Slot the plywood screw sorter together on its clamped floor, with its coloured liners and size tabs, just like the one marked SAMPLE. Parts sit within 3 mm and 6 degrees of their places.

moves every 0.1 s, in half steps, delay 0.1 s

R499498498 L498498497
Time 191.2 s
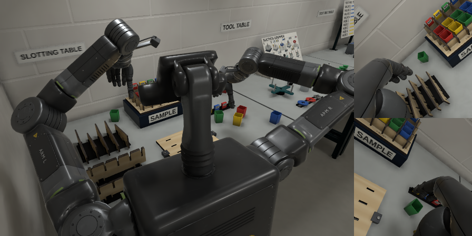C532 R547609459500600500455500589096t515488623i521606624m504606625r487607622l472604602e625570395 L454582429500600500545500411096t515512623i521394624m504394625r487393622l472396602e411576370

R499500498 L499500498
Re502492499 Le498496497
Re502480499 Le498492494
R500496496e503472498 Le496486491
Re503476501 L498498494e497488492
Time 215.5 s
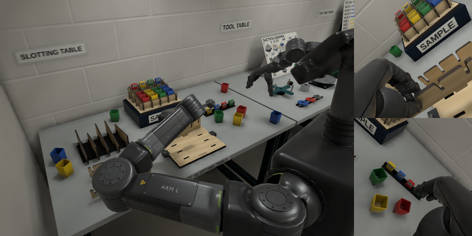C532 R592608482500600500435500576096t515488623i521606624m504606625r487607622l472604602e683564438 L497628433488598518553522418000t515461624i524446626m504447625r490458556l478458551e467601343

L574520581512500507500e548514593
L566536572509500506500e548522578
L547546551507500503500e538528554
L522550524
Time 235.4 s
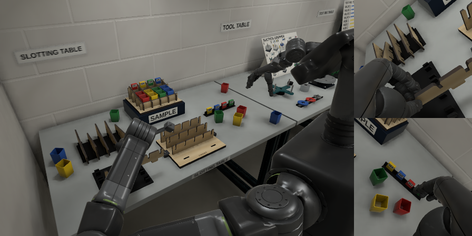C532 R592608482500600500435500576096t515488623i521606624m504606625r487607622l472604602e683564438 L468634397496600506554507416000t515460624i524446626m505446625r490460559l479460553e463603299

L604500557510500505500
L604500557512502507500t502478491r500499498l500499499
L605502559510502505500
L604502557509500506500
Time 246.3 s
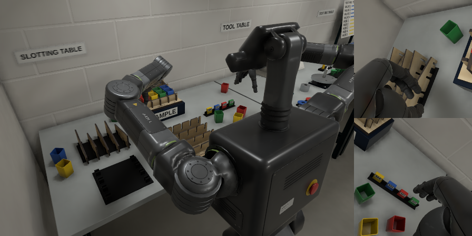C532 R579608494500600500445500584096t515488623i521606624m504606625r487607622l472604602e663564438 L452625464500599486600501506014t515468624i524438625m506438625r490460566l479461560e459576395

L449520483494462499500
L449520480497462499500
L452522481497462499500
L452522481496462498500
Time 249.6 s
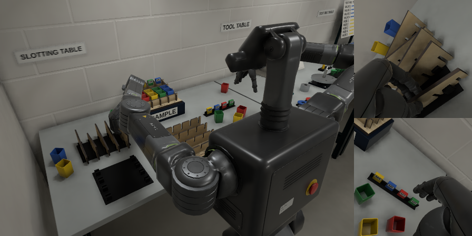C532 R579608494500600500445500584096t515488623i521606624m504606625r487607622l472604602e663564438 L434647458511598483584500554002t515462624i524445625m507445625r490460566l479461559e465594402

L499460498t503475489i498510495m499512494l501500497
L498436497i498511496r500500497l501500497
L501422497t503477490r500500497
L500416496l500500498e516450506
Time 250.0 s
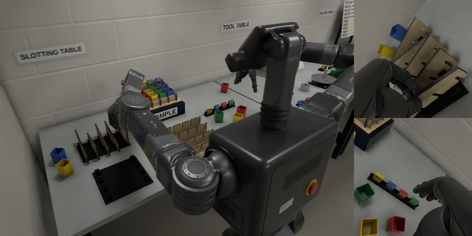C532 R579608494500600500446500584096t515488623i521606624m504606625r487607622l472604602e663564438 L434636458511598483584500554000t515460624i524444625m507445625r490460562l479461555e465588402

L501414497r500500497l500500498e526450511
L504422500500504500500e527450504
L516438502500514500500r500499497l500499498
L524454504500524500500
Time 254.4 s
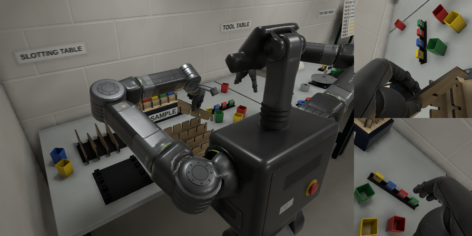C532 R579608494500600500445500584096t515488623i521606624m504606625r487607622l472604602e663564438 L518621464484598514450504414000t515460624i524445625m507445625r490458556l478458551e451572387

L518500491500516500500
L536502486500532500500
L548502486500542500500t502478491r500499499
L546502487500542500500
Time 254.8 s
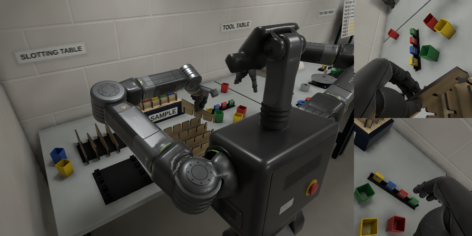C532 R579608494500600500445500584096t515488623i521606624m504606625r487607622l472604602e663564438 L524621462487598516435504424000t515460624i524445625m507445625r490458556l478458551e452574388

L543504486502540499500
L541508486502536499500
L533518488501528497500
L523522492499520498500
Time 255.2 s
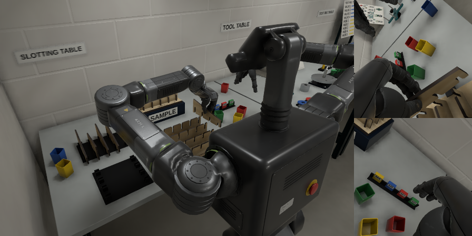C532 R579608494500600500446500584096t515488623i521606624m504606625r487607622l472604602e663564438 L532624460492598520418505442000t515460624i524445625m507445625r490457556l478458551e453579391

L508516495500510500500
L502504496
hold
hold
L497504495501500502500e502492499
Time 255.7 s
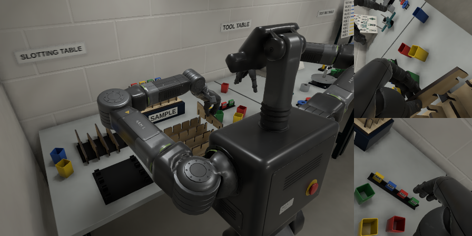C532 R579608494500600500445500584096t515488623i521606624m504606625r487607622l472604602e663564438 L534626460493598520416505446000t515460624i524445625m507445625r490457556l478458551e453581392

L494512494500500504500
L495518496
L498526497
L499534498
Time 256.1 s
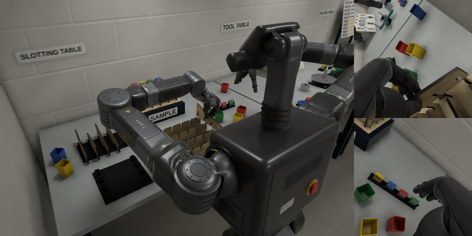C532 R579608494500600500445500584096t515488623i521606624m504606625r487607622l472604602e663563438 L533630460491598520416503446000t515460624i524445625m507445625r490457556l478458551e453582392

L499542498
L498542497
L500536496
L501530497
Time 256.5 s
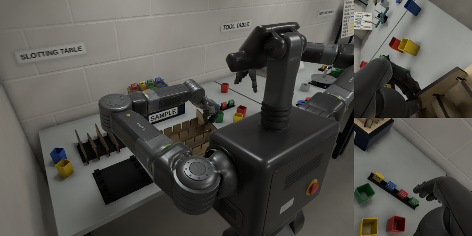C532 R579608494500600500445500584096t515488623i521606624m504606625r487607622l472604602e663563438 L533638460491598520416503446000t515460624i524445625m507445625r490457556l478458551e453586392

L501530497
L499530498
L498528497e502510503
L499518498
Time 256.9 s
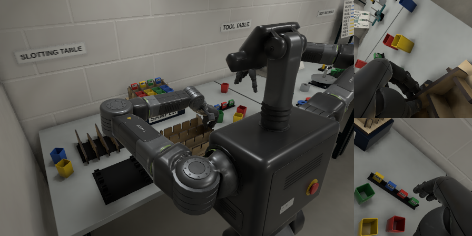C532 R579608494500600500446500584096t515488623i521606624m504606625r487607622l472604602e663563438 L533645460491598520416503446000t515460624i524445625m507445625r490457556l478458551e453590393

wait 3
Lt502483494i499508497m499509496
Lt501494498i500503499m499503499
Lt500501500i500499500m500499500
Lt500501500i499498500
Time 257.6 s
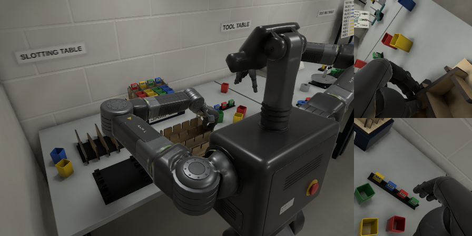C532 R579608494500600500446500584096t515488623i521606624m504606625r487607622l472604602e663563438 L533645460491597520416503446002t515462625i524444625m507444625r490457556l478458551e453589393

Lt500501500i500498500m500498500
Lt500502500i500498500m500497500
Lt500505500i500495500m500495500r500501501l500501501
Li500497500r500501502
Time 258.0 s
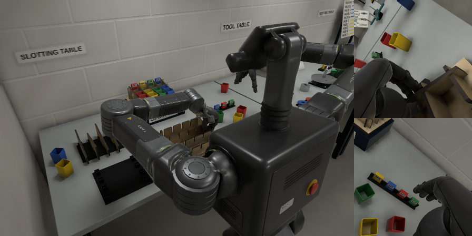C532 R579608494500600500446500584096t515488623i521606624m504606625r487607622l472604602e663563438 L533646460491598520416503446007t514464625i524442625m507442625r490457556l478458551e453590393

Li500498500r500502506l501502505
Lr500501504l501501503
L498494497m499500500l501501506
L498472497r500502503
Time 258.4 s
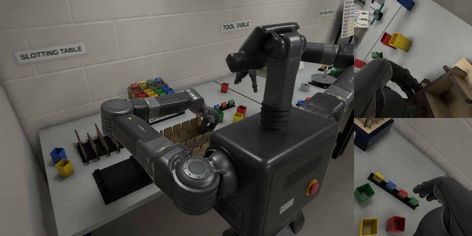C532 R579608494500600500445500584096t515488623i521606624m504606625r487607622l472604602e663563438 L533646460491598520416503446014t514468625i524439625m507438625r490459561l478460555e453590393

L501446497r500502503l500501504
L499422498r500501503
L491414497
L459428496r500499502
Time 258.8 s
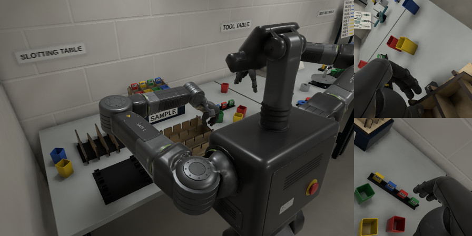C532 R579608494500600500445500584096t515488623i521606624m504606625r487607622l472604602e663563438 L533635460491598520416503446014t515468625i524439625m506438625r490461564l478461559e453583392

L424454492l501500500e464484459
L395480492
L382494491
L379504490498500501500
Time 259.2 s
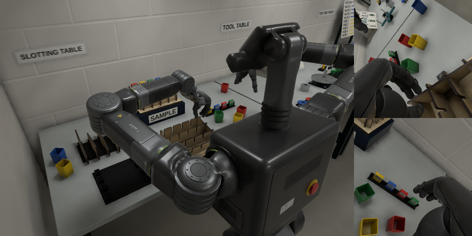C532 R579608494500600500445500584096t515488623i521606624m504606625r487607622l472604602e663563438 L517627459491597520416503446014t515468625i524439625m506438625r490460565l479461559e443584381

L380504492
L382506491e465520446
L382506491498500501500e469514444
L379508490
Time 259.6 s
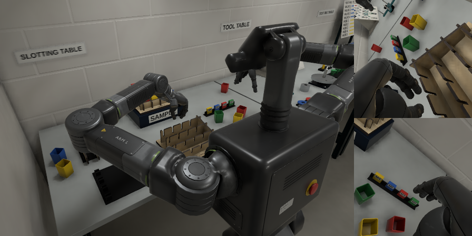C532 R579608494500600500446500584096t515488623i521606624m504606625r487607622l472604602e663564438 L490628457490598519416502446014t515468625i524439625m506438625r490460566l479461559e435588369

L379506490
L379508490498500501500
L382506491
L382506491e490508478
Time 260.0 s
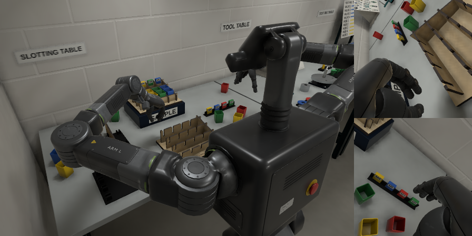C532 R579608494500600500445500584096t515488623i521606624m504606625r487607622l472604602e663564438 L468630456490598519416502446014t515468625i524439625m506438625r490460566l479461559e432593361

L382506491e494504483
L379506490499498503500
L381508489
L386512490498500501500
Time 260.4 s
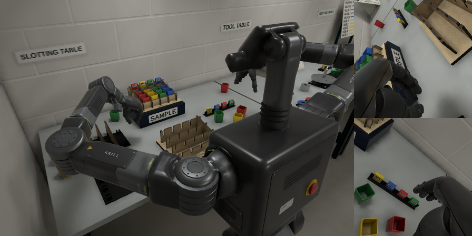C532 R579608494500600500446500584096t515488623i521606624m504606625r487607622l472604602e663564438 L444631454490598518416501446014t515468625i524439625m506438625r490460566l479461559e431594359

L395516492498500501500
L422524493
L452526495
L479518497
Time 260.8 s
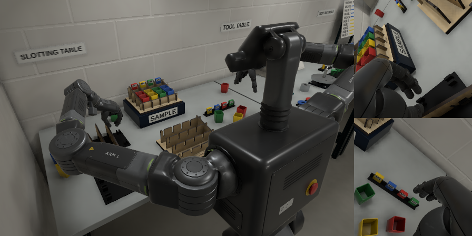C532 R579608494500600500446500584096t515488623i521606624m504606625r487607622l472604602e663564438 L425636453490598518416501446014t515468625i524439625m506438625r490460566l479461559e432597362

L493506497
hold
hold
L502510496
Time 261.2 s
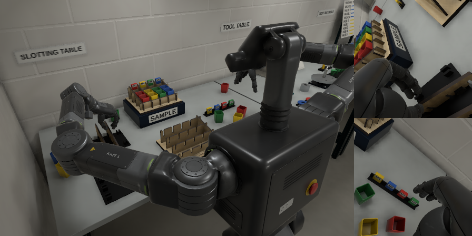C532 R579608494500600500445500584096t515488623i521606624m504606625r487607622l472604602e663564438 L423637453489598517416500446014t515468625i524439625m506438625r490460566l479461559e432597363

L503522498499500503500e498504494
L503532498e498508497
L502530499e499510498
L501528497
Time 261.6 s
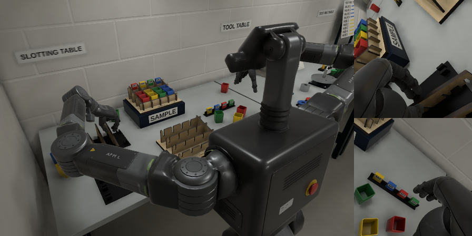C532 R579608494500600500445500584096t515488623i521606624m504606625r487607622l472604602e663564438 L424642453488598517416499446014t515468625i524439625m506438625r490460566l479461559e432599362

L501524497
L501516497
L501504497
hold
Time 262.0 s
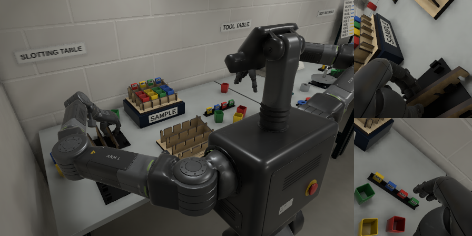C532 R579608494500600500446500584096t515488623i521606624m504606625r487607622l472604602e663564438 L424647452488598517416499446014t515468625i524439625m506438625r490460566l479461559e432601362

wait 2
Lt500496500i500502500m500503500
Lt500494500i500504500m500505500
Li500504500m500505500
Lt500494500i500505500m500505500
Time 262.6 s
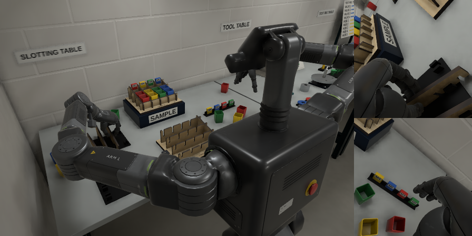C532 R579608494500600500445500584096t515488623i521606624m504606625r487607622l472604602e663564438 L424647452488598517416499446007t515464625i524442625m506442626r490460566l479461559e432600362

Lt500495500i500505500m500505500
Lt500498499i500502500m500501499
Lt501489496i499504498m500504497r500500499l500500499
Lt503480491i498507496m500508495r500500497l500500497
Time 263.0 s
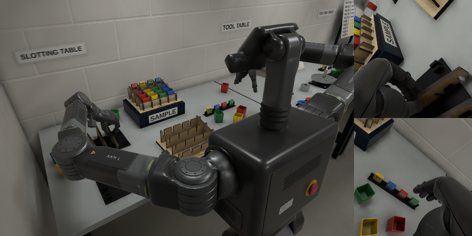C532 R579608494500600500445500584096t515488623i521606624m504606625r487607622l472604602e663564438 L424647452488598517416499446003t515463625i524444626m506444626r490460566l479461559e432600362

Lt503475489i497511495m499512494l501500497
L501496497r500500497
L501490497r500500497l501499498
L501470497l501500498
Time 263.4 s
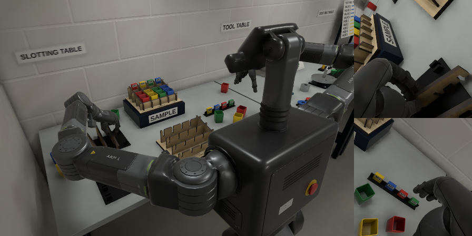C532 R579608494500600500446500584096t515488623i521606624m504606625r487607622l472604602e663564438 L424647452488598517416499446000t514460624i524444625m506444625r490460562l479461556e432600361

L502450499r500500497l500500498
L513436499l500500498
L532436498
L558442498502500499500r500499498l500499498e495472484
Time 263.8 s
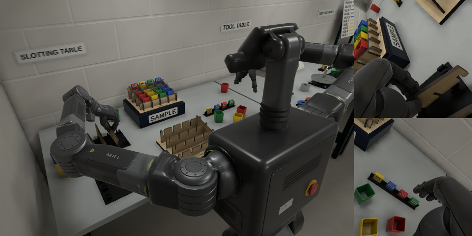C532 R579608494500600500445500584096t515488623i521606624m504606625r487607622l472604602e663564438 L426637452488598517416499446000t514460624i524444625m506445625r490460559l479460554e431596361

L581454500
L600462500501500497500
L612468499t503478490r500499499l500499499
L614470500501500497500e501484497
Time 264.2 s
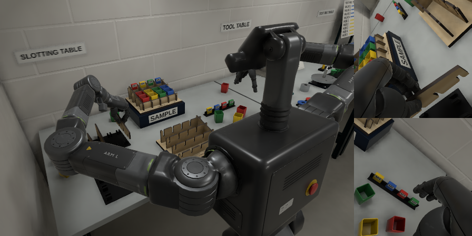C532 R579608494500600500445500584096t515488623i521606624m504606625r487607622l472604602e663564438 L443628453489598518416500446000t514460624i524444625m506445625r490459557l478460552e431592358

L613472498e503480505
L618470498502502496500r499499499l500499499e506476513
L615472497
L613472498
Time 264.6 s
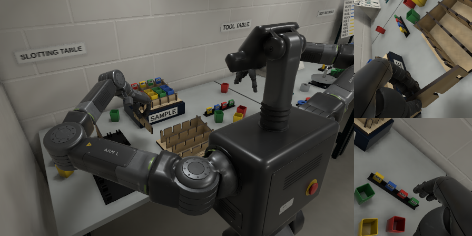C532 R579608494500600500446500584096t515488623i521606624m504606625r487607622l472604602e663564438 L466623453490598518416502446000t514460624i524444625m506445625r490458556l478458551e432588361

L616470499502500499500
L617470501
L614472500501500497500e524466541
L614472500502500496500
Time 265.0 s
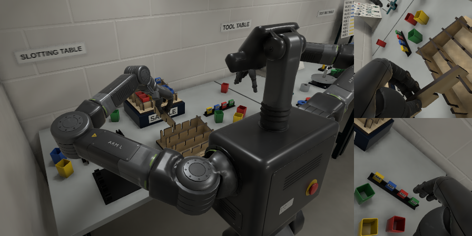C532 R579608494500600500445500584096t515488623i521606624m504606625r487607622l472604602e663564438 L490617454491598519416502446000t514460624i524444625m506445625r490458556l478458551e436582368

L613472498
L615476497
L610486498e543466551
L584522498501500497500e531490540
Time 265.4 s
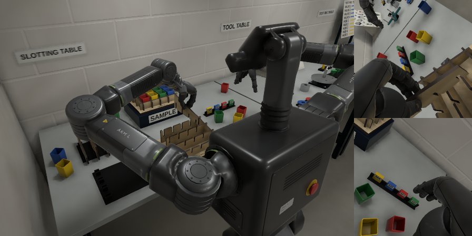C532 R579608494500600500446500584096t515488623i521606624m504606625r487607622l472604602e663564438 L513613454492598520416504446000t514460624i524444625m506445625r490458556l478458551e444575379

L551558498e515516526
L519568497e501528513
L505556497502502499500e501524509
L499532498
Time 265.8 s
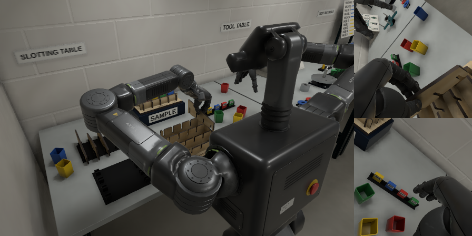C532 R579608494500600500445500584096t515488623i521606624m504606625r487607622l472604602e663564438 L523623454493598520416505446000t515460624i524444625m506445625r490458556l478458551e445579383

hold
hold
hold
hold
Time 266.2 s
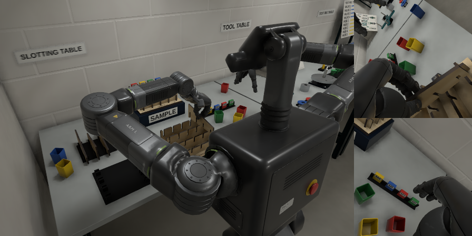C532 R579608494500600500445500584096t515488623i521606624m504606625r487607622l472604602e663563438 L523626454493598520415505447000t515460624i524444625m506445625r490458556l478458551e445580383

hold
L497504495501500502500
L496512493502502503500
L497522495
L498526497
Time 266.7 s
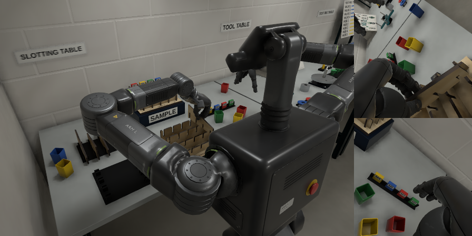C532 R579608494500600500446500584096t515488623i521606624m504606625r487607622l472604602e663563438 L522628454492597521415504447000t515460624i524444625m506445625r490458556l478458551e445581383

L499536498
L499542498
L499542498
L500534496
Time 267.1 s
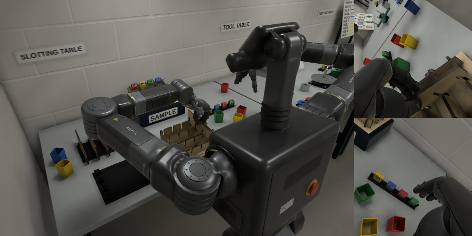C532 R579608494500600500445500584096t515488623i521606624m504606625r487607622l472604602e663563438 L522636454492597521415504448000t515460624i524444625m506445625r490458556l478458551e445585383

L500530496
L499530498t502479491i498512495r500499500
L499530498
L499528498e498510501
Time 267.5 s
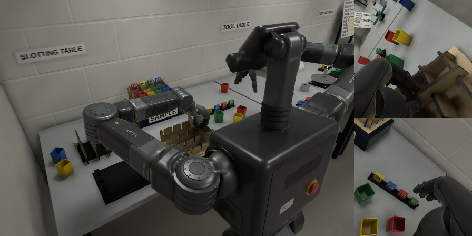C532 R579608494500600500446500584096t515488623i521606624m504606625r487607622l472604602e663563438 L522642454492597521415504448000t514460624i524444625m506445625r490458556l478458551e444589384

L500516496
L499504498
hold
hold
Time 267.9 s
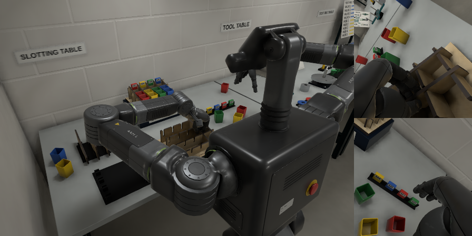C532 R579608494500600500446500584096t515488623i521606624m504606625r487607622l472604602e663564438 L522645454492597521415504448001t514460624i524445625m506445625r490457556l478458551e444589384

Lt502483494i497509497m500509496
Lt500494498i499503499m500503499
Lt500501500i500499500m500499500
Lt500501500i501499500
Lt500501500i501498500m500498500
Lt500502500i500498500m500498500
Lt500504500i500496500m500496500
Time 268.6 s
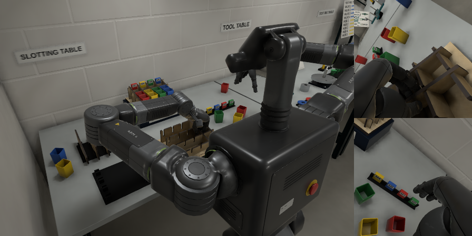C532 R579608494500600500446500584096t515488623i521606624m504606625r487607622l472604602e663564438 L522646454492597521415504448005t514463624i525442625m506442625r490457556l478458551e444590384

hold
Lt501503500i500498500r500500503l501502503
Lt501502500i499500500r500501504l500501503
L501494497i499500500r500502507l501502506
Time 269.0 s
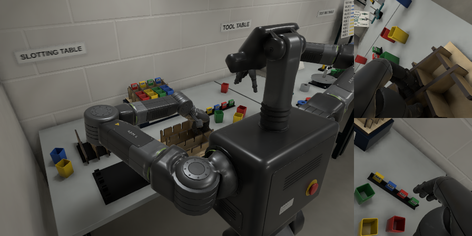C532 R579608494500600500445500584096t515488623i521606624m504606625r487607622l472604602e663564438 L522646454492597521415504448013t515467624i525439625m506439625r490458558l478459553e444590384

L501474497r500501504l500501504
L501448497r500499503
L498424497r500500502l500500502
L491412497r500500502
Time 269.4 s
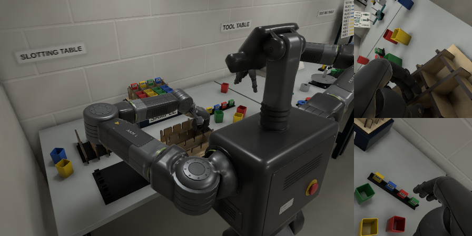C532 R579608494500600500445500584096t515488623i521606624m504606625r487607622l472604602e663564438 L522639454492597521415504448013t515467624i524439625m506439625r490458563l478460557e444586383

L461426494l501500502e483470470
L426454493r500501501e471486455
L397480492r500501501
L386494490498498501500r500501501
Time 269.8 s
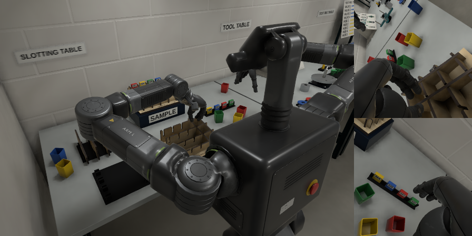C532 R579608494500600500446500584096t515488623i521606624m504606625r487607622l472604602e663564438 L512627453492597521415504448013t515467624i524439625m506439625r490459565l479460559e439582375

L382502491
L384506490e470522443
L384508490498500501500e474520445
L382508491e479516449
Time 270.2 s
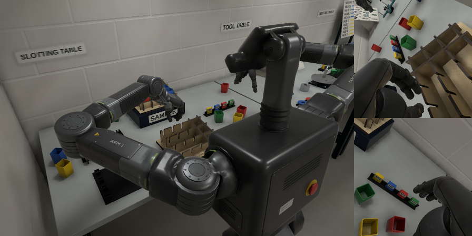C532 R579608494500600500445500584096t515488623i521606624m504606625r487607622l472604602e663564438 L489627451491597520415504447013t515467624i524439625m506439625r490460566l479460559e432587363

L381508489
L379506490498498501500
L381508489
L382506491
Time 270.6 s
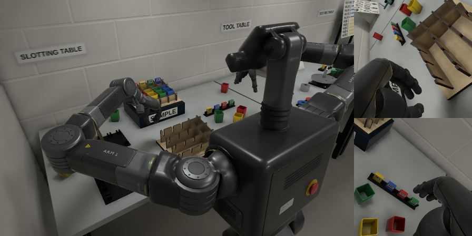C532 R579608494500600500446500584096t515488623i521606624m504606625r487607622l472604602e663564438 L465629450491598519416503446013t515467624i524439625m506439625r490460566l479460559e430591355

L382506491499500503500e495508482
L384506490e497502492
L382508491499498503500
L384508490
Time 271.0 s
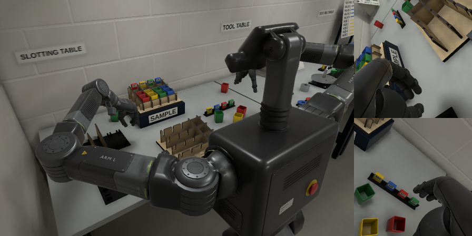C532 R579608494500600500445500584096t515488623i521606624m504606625r487607622l472604602e663564438 L441631448490598519416502446013t515467624i524439625m506439625r490460566l479460559e429593353

L386512490498498501500
L396516491
L423522495498500504500
L449526495
